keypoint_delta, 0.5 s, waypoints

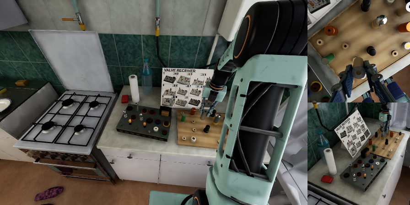R 295 532 475, 0 100 0, 89 0 -45, 26. Base. Camera 712, 0 69 72, 100 0 0

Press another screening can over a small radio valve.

R307495532505500490496500509 B500500500
